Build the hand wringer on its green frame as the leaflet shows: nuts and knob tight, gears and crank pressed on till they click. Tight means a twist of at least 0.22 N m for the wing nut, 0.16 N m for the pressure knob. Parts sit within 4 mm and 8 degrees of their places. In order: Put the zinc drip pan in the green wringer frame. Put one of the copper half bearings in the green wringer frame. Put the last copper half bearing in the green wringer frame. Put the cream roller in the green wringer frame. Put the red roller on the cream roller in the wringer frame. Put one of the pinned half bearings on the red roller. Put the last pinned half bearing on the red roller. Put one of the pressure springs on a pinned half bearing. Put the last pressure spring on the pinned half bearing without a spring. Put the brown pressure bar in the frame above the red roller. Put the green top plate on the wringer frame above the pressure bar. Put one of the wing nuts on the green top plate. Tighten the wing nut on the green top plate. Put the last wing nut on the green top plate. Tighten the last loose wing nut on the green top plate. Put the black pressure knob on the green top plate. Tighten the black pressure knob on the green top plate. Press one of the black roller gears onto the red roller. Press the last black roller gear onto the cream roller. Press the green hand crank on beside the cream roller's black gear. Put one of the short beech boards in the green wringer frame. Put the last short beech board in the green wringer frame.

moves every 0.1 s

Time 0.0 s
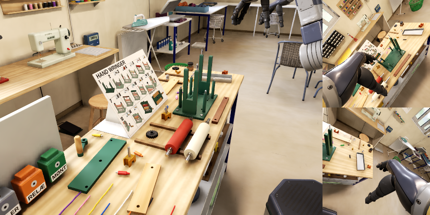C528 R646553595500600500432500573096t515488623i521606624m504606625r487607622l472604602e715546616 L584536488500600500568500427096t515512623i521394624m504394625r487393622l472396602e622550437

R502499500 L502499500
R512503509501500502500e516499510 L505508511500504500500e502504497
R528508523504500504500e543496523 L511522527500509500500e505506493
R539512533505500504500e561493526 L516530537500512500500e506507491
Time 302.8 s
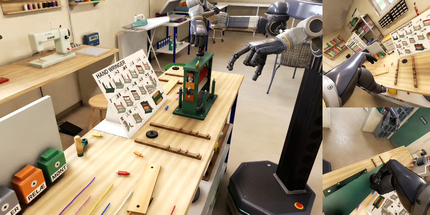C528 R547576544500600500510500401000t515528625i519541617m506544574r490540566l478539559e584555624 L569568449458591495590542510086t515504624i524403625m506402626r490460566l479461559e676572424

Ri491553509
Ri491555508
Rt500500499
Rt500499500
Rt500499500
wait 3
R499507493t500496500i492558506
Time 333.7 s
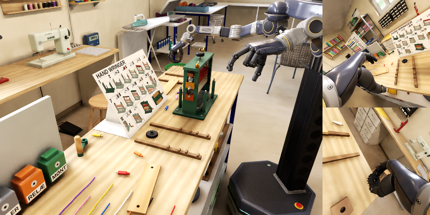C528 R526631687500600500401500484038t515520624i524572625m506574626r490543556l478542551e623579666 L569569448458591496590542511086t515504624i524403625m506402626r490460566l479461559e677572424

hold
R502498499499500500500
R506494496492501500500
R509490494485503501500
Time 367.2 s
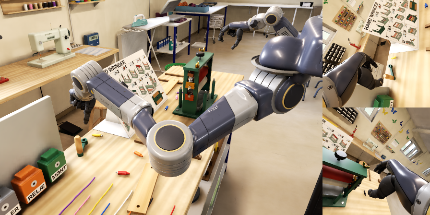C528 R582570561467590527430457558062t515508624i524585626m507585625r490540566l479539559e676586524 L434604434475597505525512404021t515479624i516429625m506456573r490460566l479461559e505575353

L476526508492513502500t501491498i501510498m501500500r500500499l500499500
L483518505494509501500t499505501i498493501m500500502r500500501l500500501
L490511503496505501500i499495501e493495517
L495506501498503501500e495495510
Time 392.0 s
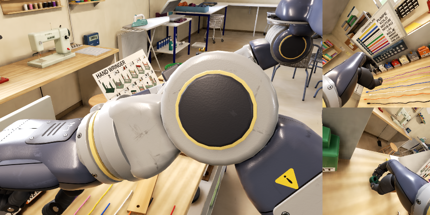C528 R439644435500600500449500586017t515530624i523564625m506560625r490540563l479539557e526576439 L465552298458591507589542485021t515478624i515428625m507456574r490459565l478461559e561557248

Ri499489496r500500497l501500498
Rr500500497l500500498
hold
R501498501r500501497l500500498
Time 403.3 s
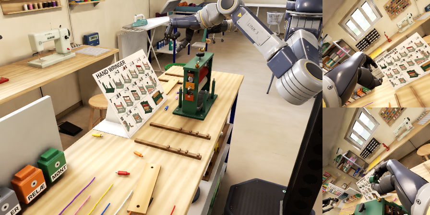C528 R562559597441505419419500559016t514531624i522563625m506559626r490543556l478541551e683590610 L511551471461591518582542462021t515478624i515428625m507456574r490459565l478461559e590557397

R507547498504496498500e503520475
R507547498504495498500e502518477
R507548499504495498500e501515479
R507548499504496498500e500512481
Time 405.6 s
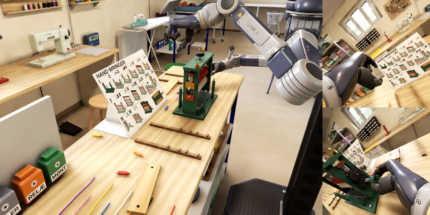C528 R567621589458524413410499543016t514531624i522563625m506559626r490543556l478541551e681606586 L510551471461591518582542462021t515478624i515428625m507456574r490459565l478461559e590557397

R499499495505502498500
R497498490509504496500
R497497490507503498500
R498498493
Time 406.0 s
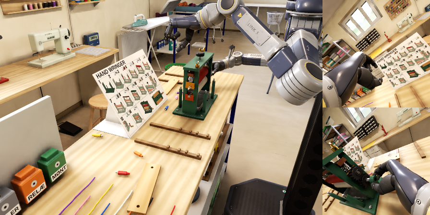C528 R566621586456533417411498546016t514531624i522563625m506559626r490543556l478541551e682606584 L511551471461591518582542462021t515478624i515428625m507456574r490459565l478461559e590557397

R499499495
R499499496
R500499497
hold
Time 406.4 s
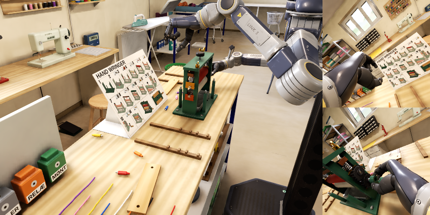C528 R565621584456533417411498546016t514531624i522563625m506560626r490543556l478541551e682607583 L510552471461591518582542462021t515478624i515428625m507456574r490459565l478461559e590557397

hold
hold
R499500496
R497500491e499499502
R496499490e499499502
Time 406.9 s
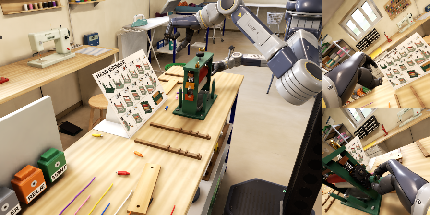C528 R564621582456533417411498546016t514531624i522563625m506559626r490543556l478541551e682607583 L510551471461591518582542462021t515478624i515428625m507456574r490459565l478461559e590557397

R498499492e499501500
R499499493t506528489e498501499
R499499495e498500499
R501500499
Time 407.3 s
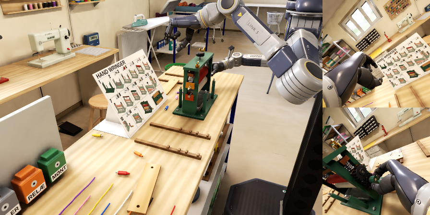C528 R564621582455533417412498547016t514530624i522563625m506559626r490543556l478541551e682607583 L511551472461591518582542462021t515478624i515428625m507456574r490459565l478461559e590557397

R503499503
R503499503
hold
hold
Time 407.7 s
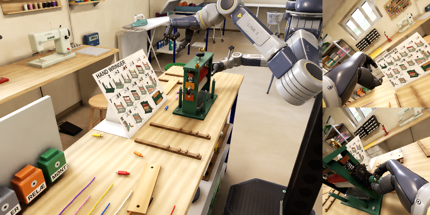C528 R564621582456533417411498546016t514531624i522563625m506559626r490543556l478541551e682606583 L510552471461591518582542462021t515478624i515428625m507456574r490459565l478461559e590557397

Rm500489494
hold
Rt503521493i499485495m500491496 L501501498t501506500i500495500
R501499501t501507498i500495499m500497499 L497515485499499498500t501514500i500486500
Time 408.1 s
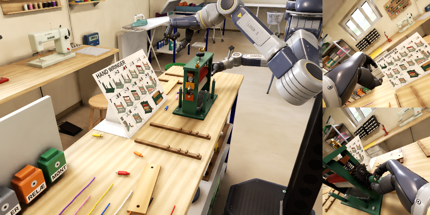C528 R564621582456533417411498546016t515530624i523563625m506559626r490543556l478541551e682606583 L510552471461591518582542462023t515479624i515427625m507456574r490459565l478461559e591558397

R501499500t500499500i500501500m500501500 L492529472498497495500t500515500i499486500
R501499499t500498500i499502500m500502500 L490535466498497494500i500491500
R502499502t500497500i499503500m500503500 L490536464498497494500e518515499
R507497513501500500500t500497500i499504500m500504500 L490536464498497495500i500499500e517512499
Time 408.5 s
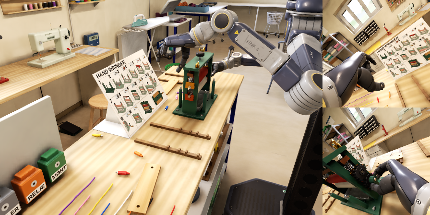C528 R564621582456533417411498546022t514527624i522566625m506562626r490543556l478541551e682607583 L506567456469594514587534465044t515494624i515413625m507456574r490459565l478461559e598565397

R512493524503501499500t500490500i500511500m500515499r500498504l500499504 L489535465498497495500
R514482528509502498500t500492500i501508500r500499504l500499503 L489535466498497494500
R513470526515502498500t501495500i501504500m500508499r500498507l501498506 L490535466498497494500
R511464523517503497500i501500500m500501500l500500503 L490535466498497495500e504506502
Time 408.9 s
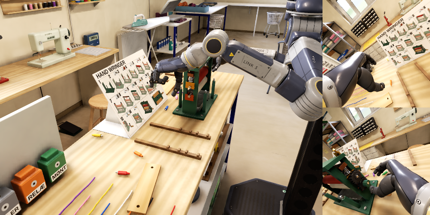C528 R569613594455545423413494548041t514519624i523575625m506576625r490541560l478540555e686602590 L501583441477597510591525468045t515494624i515413625m507456574r490459565l478461559e602570398

R510464521517503497500r500500504l500500503 L490535465497496495500e502504502
R510464521517503497500m500499500r500500502l500500502 L489535465497496495500e498504503
R510463521517503497500r500500502 L489536465498497495500e495504503
R510464521517503498500 L489536465498497494500
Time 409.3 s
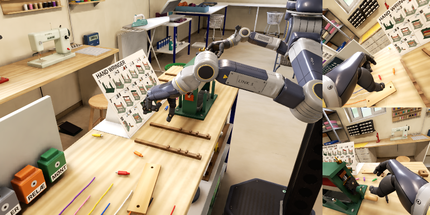C528 R573598604454566441414485550040t515519624i523575625m506575625r490541565l478540558e691592603 L496600425484599506595517472045t515494624i515413625m507456574r490459565l478461559e602572399

R510464520517503498500r500500501l501500501e508473525 L489535465498497494500
R511464520518503497500 L490535465498497495500
R511464520518503497500 L490535465497497495500
R510465520517503497500 L490533467497497495500
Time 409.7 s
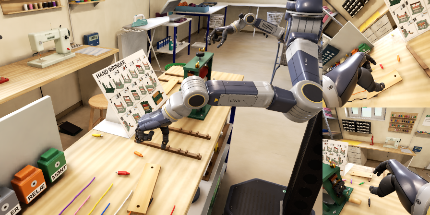C528 R577583614455581463416475548040t515519624i523575625m506575625r490541566l479540559e694580613 L491616409494600503597507476045t515494624i515413625m507456574r490459565l478461559e596573401

R510465521517503497500e503469519 L491530470498497496500
R510465521517503498500e504467517 L494521479499498497500
R510466520518503498500 L497512488
R510466520518503497500 L499506493499499500500
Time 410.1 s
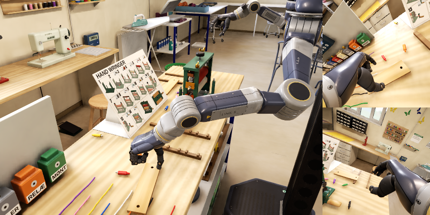C528 R581567624457590489417466544040t515519624i523575625m506575625r490541566l479540559e696566621 L488627399499600501598501478045t515494624i515413625m507456574r490459565l478461559e590573404

R511465521517504497500 L499504495499499500500
R511465521517504497500e501469509 L499503496499499499500
R509469519516503497500e502471507 L500503497
R506481512510502499500e501483503 L501503498
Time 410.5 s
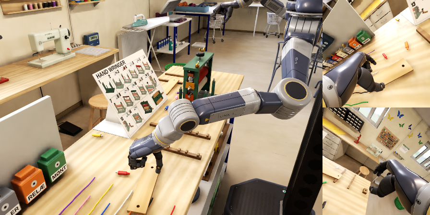C528 R585552634462591515417459539040t515519624i523575625m506575625r490541566l479540559e696552625 L488629397500600500598500479045t515494624i515413625m507456574r490459565l478461559e588573405

L501503499
hold
R501500500
hold
hold
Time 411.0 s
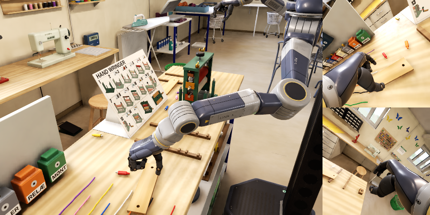C528 R585551635462591518418458538040t515519624i523575625m506575625r490541566l479540559e697551625 L488630397500600500598500480045t515494624i515413625m507456574r490459565l478461559e588573405

hold
hold
hold
L500498501
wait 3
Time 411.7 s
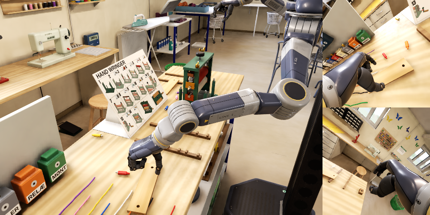C528 R585551635462591518418458538040t515519624i523575625m506575625r490541566l479540559e697551625 L487629397500600500598500480045t515494624i515413625m507456574r490459565l478461559e588573405

L502514499e498502503
L503529498e496507507
L502531499
L501525499499500500500
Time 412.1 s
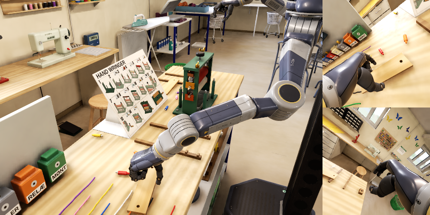C528 R585551635462591518418458538040t515519624i523575625m506575625r490541566l479540559e697551625 L488641396500600500598500480045t515494624i515413625m507456574r490459565l478461559e587576407

L501518499
L502510500
L502504500
hold
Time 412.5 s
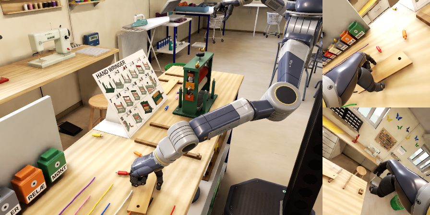C528 R586551635462591518418458538040t515519624i523575625m506575625r490541566l479540559e697551625 L488644396500600500598500480045t515494624i515413625m507456574r490459565l478461559e586578409

hold
hold
Lt500494500i500505500
Lt500486500i500513500
Lt500495500i500505500m500500499
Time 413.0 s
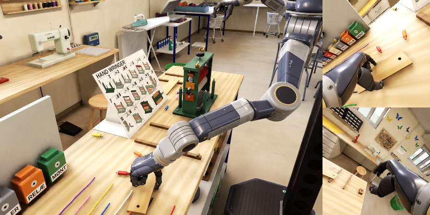C528 R585551635462591518418458538040t515519624i523575625m506575625r490541566l479540559e697551625 L488644396500600499598500480035t515487624i514418625m507456574r490459565l478461559e586578409

Lt501493500i501509500m500500497r500500498l501500498
Lt501490499i502512499r500500497
Lm500500497l501500497
Lt500487499i501514499m500500497r500500497
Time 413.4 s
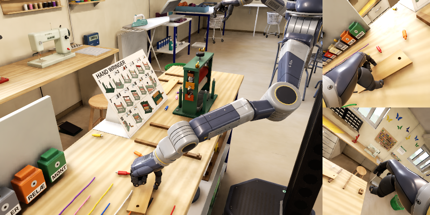C528 R586551635462591518418458538040t515519624i523575625m506575625r490541566l479540559e697551625 L488644396500600499598500480033t515486624i515419625m507456571r490459563l479461557e585578409

Lm500500497r500500497l501500498
Li501514499m500500497l500500498
Lt501487498m500500497r500500497l500500498
hold
Lm500500497r500499497l500499498
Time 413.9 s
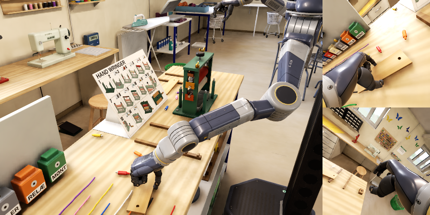C528 R586551635462591518418458538040t515519624i523575625m506575625r490541566l479540559e697551625 L488644396500600499598500480033t515485624i515419625m507456566r490460559l479460554e585578409

hold
Lm500500497l500499498
Lm500499498r499499499
L501500500
L502494500
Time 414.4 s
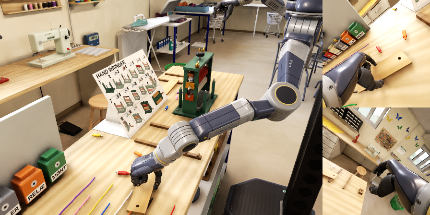C528 R586551635462591518418458538040t515519624i523575625m506575625r490541566l479540559e697551625 L488644396500600500598500480033t515485624i515419625m507455563r490458557l478459551e586578409

L502486500r500499499l500499499
L501475499
L501470500
L501479500
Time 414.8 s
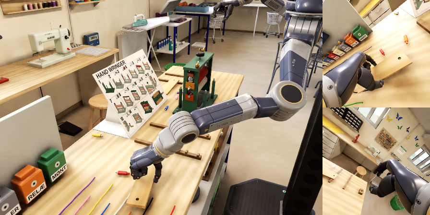C528 R585551635462591518418458538040t515519624i523575625m506575625r490541566l479540559e697551625 L488635396500600499598500480033t515485624i515420626m507455563r490457556l478458551e588575406

L501492500
hold
hold
L510485515501501501500e515499492
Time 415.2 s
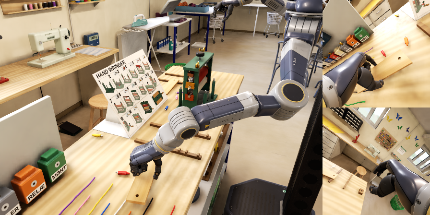C528 R585551635462591518418458538040t515519624i523575625m506575625r490541566l479540559e697551625 L488634396500600499598500480033t515485624i515420626m507455563r490457556l478458551e588574406

L520469530501501502500e529499486
L524464536501501502500e530500487
L523465536501501502500e524499490
L523465536501501502500e520498493
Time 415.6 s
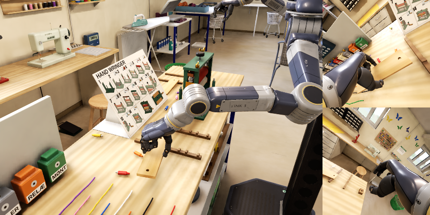C528 R586551635462591518418458538040t515519624i523575625m506575625r490541566l479540559e697551625 L497620411497600500597503478033t515485624i515420626m507455563r490457556l478458551e600574401

L522465536501501502500e517497494
L522466535e513496495
L522466534501501501500e509495495
L522465535502501502500e507493495
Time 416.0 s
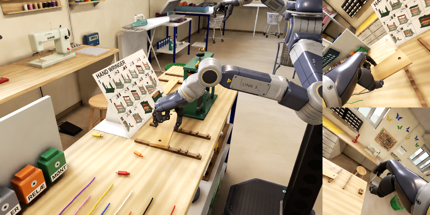C528 R585551635462591518418458538040t515519624i523575625m506575625r490541566l479540559e697551625 L506605426494600501597506477033t515485624i515420626m507455563r490457556l478458551e607573398

L522465535502501502500
L522464535501501502500
L522465535501501502500
L522467536501502502500e493487495
